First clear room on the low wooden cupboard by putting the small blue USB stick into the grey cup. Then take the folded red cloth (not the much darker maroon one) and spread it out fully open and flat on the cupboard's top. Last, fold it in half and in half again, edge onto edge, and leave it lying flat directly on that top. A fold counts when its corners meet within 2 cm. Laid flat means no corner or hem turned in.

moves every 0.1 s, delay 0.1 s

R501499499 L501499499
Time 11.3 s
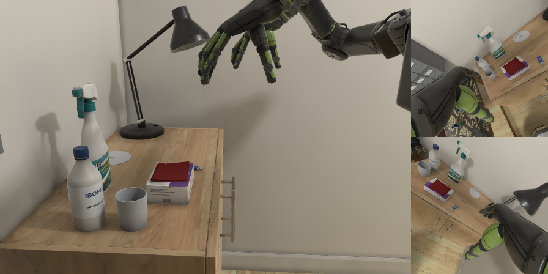C518 R538529500499600500400499507096t515488623i521606624m504606625r487607622l472604602e612518543 L516524408500600500600500493096t515512623i521394624m504394625r487393622l472396602e550481330

R501501499 L501501499
R501505499e500507500 L501505499e500507500
R501511499e499514500 L501512499e500514500
R501517499e499520500 L501518499e500519500
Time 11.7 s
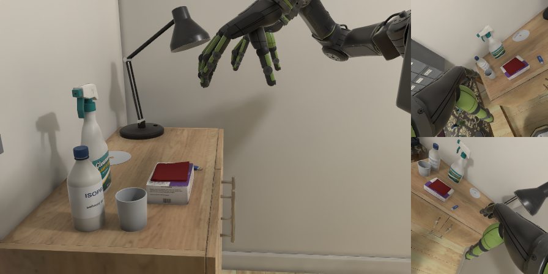C518 R538531500499600500400499507096t515488623i521606624m504606625r487607622l472604602e612519543 L516526408500600500600500493096t515512623i521394624m504394625r487393622l472396602e550482330

R501522499e501521500 L501522499e500522500
R501526499e504522501 L501526499e499525500
R501525499e503522500 L501525499e499524500
R501519499e500521500 L501520498e500521500
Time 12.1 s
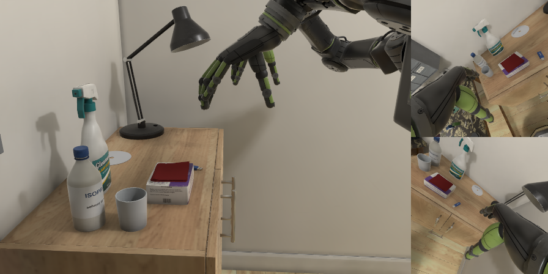C518 R538542500500600500400500507096t515488623i521606624m504606625r487607622l472604602e613528544 L516537408500600500600500493096t515512623i521394624m504394625r487393622l472396602e550492330

R501519498e500521500 L501519498e500521500
R501519499e499521500 L501519499e500520500
R501520499e500521500 L501520499e500521501
R501520499e500522500 L500520499e500521500
